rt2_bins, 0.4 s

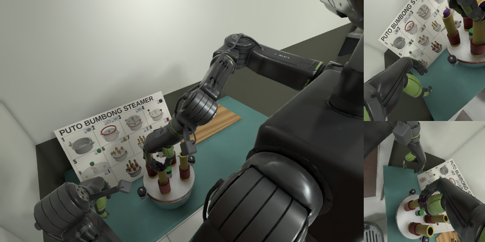R 320 199 1045, 2 2 -100, 72 69 3, 7, tips 15 35 124, 24 56 125, 6 57 125, -10 42 58, -22 41 52. L 369 369 972, 0 0 -100, -93 36 0, 41, tips 15 -19 124, 23 -75 125, 6 -75 125, -10 -40 66, -22 -39 60. Base. Camera 11 356 1470, 61 -49 -62, -66 -75 -6

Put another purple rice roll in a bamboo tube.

0 128 128 128 128 128 128 240 128 124 129 129 129 129 128 129 129 128 128 128 128 128 128 128 128 128 128 128 128 147 128 128 128 128 128 128 128 128 128 128 128 128 128 128 128 128 128 128
